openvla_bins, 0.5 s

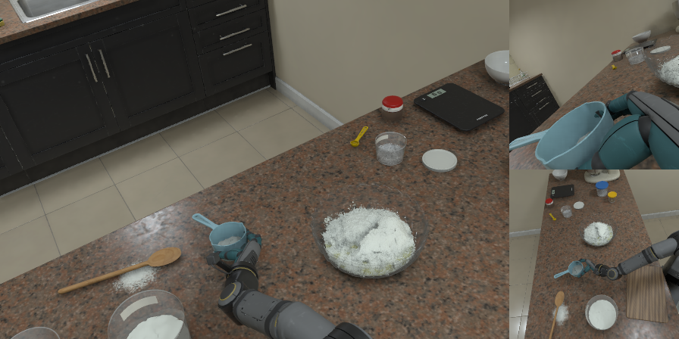R -50 167 1162, -53 -12 84, 77 -47 42, 74, tips 12 -5 105, 17 83 106, 3 80 105. Camera 1834, -12 -76 -63

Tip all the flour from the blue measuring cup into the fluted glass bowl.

133 116 117 129 138 136 186 128 128 128 128 128 128 128 128 128
